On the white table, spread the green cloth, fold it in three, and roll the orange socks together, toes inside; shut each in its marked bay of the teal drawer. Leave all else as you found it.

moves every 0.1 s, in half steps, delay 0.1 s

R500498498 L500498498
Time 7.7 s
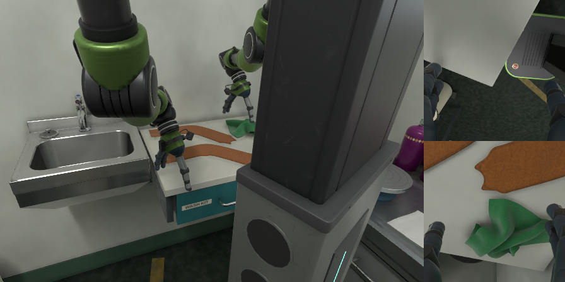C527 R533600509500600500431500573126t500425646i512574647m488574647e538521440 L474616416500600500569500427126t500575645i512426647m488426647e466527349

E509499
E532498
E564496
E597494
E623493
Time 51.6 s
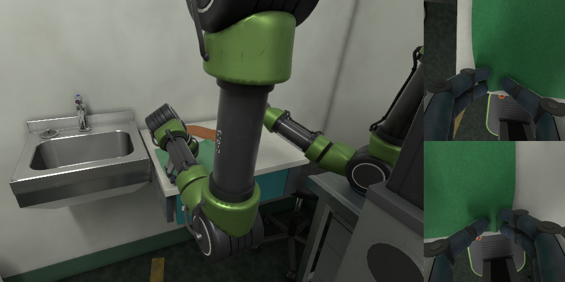C527 R521623439499598519592493539013t500483645i512514647m488514647e602583381 L479623421486598513591507541013t500516645i512486647m488485646e509584332

R499506497t500504500i500494500m500495500 L504504500t500496501i500506500m500504501
R497506497t500504500i500494499m500495500 L504506500t500495500i500506500m500504500
R497508497501502498500t500504500i500494499m500495500 L504506500499500502500t500495500i500506500m500505500
Rt500499500i500494500m500495500 Lt500499500i500506500m500505500
Rm500499500 Li500506500m500505500
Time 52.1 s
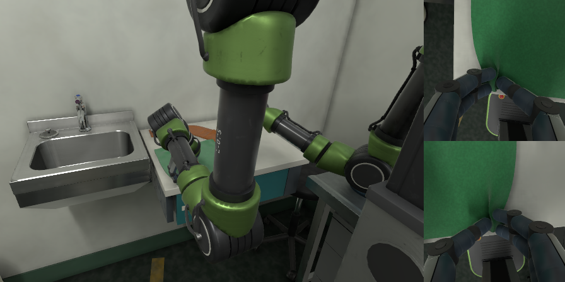C527 R520623439501598520592492539001t500488645i512506647m488507647e602583382 L480623422485598513591508541002t500511646i512494647m488491647e509584331

Rt500501500i500499499 L501506498i500506499m500506500
Rt500508498i500495497m500495498 Lm500506500
Rt500513495i500491495m500490496 Lt500493497i500507496m500505497
Rt500516493i500488494m500487495 Lt500486494i500511494m500509495
Rm500488495 Lt500481491i500515492m500513493
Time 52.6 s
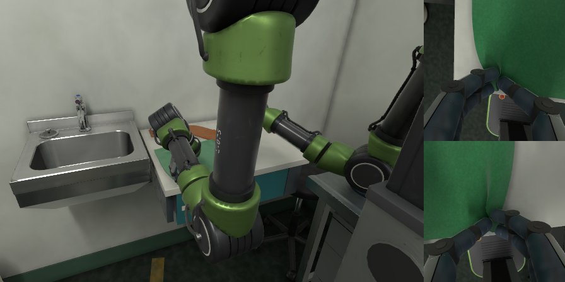C527 R520623439501598520592491538000t500489645i512504647m488506646e602583382 L480622422485598513591509541000t500512646i512497648m488494647e510584331

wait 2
R503506499 Lm500511495
hold
R501496507492500499500 L496496505493500495500
R497478523478500495500 L490478519481500488500
R490462539466500494500 L481462535474498480500
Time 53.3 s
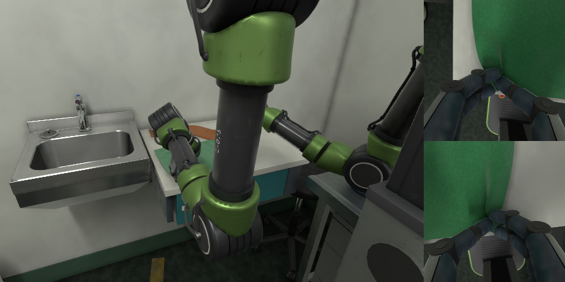C527 R520622439502599517592492538000t500490645i512504646m488505646e601583382 L480622422486598511591508541000t500510645i512498647m488496646e509584332

R485452550459498493500 L475452544473494477500
R485456550458500491500 L475456544475490478500
R484466548459500489500 L477464543477484482500
R483474545461500485500 L482474542478480484500
R482482547460500483500 L481482544478478484500
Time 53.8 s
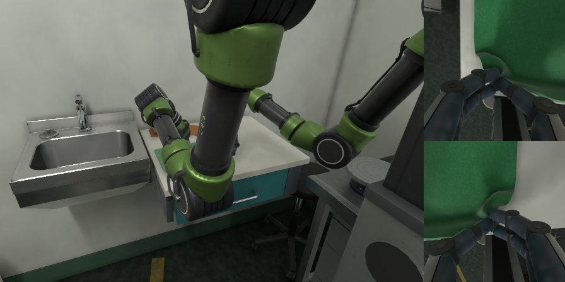C527 R516615449508599488592497540000t500490645i512503646m488504646e588577399 L475614431502600492589502546000t500509645i512498647m488496646e499580352

R481488549460500483500 L480490546477480483500
R480496552460500483500 L477498549471482481500
R482502547465500485500 L480502546469486480500
R487506536476500490500 L485506535468492482500
R492508523483500493500 L489506526470498485500
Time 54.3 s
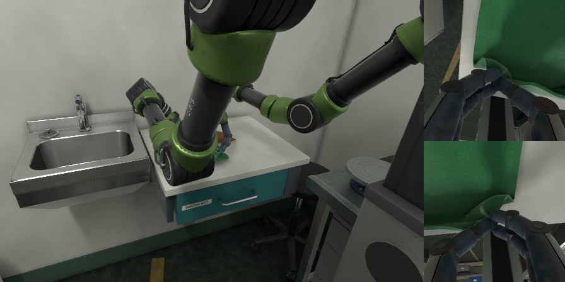C527 R513613458520590462591497541000t500490645i512503646m488504646e573562420 L471613440516596475583501556000t500509645i512498647m488496646e489573369

R493508517486500496500 L494508519471502487500
R493508517489500495500 L494508519471502487500
R494508519489502495500 L493510521471502487500
R494510519493504497500 L491508522478506491500
R495510522499508502500 L492510523490514493500
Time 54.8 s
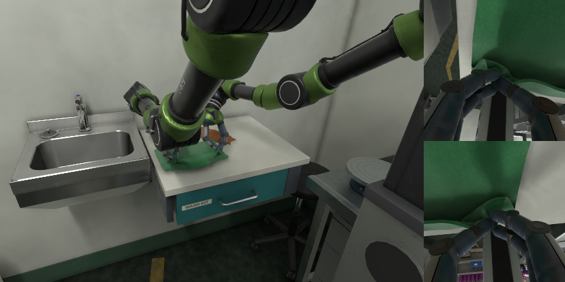C527 R510615463524584451591498541000t500490645i512503646m488504646e566549431 L469615445527583452583505556000t500509645i512498647m488496646e481560384

R495510522507510505500 L492510523501522498500
R495510522510512507500 L494512524506526501500
R497508518508510506500t500512494i500491495m500492495 L494508519506522502500t500486494i500511495m500508496
R499506513t500504497i500500498m500500498 L495504511506514502500t500496497i500500498m500499499
R503502508504504502500t500494500i500511500m500510500 L494500504t500506500i500488500m500489501
